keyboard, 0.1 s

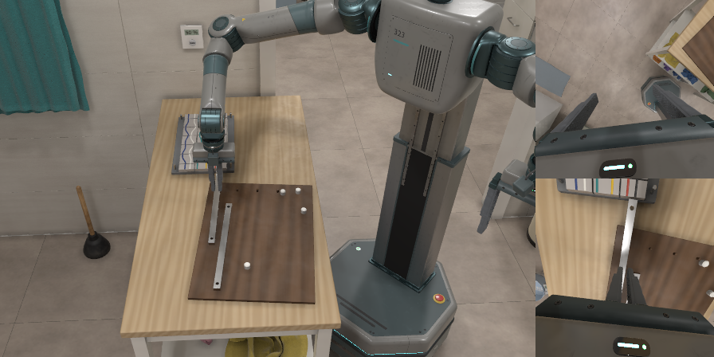R -171 1182 1346, 0 100 -1, 100 0 1, 10. L 482 785 724, 0 100 0, -73 0 68, 128. Base. Camera 1262, 0 65 76, 100 0 0

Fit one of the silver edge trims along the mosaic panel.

-
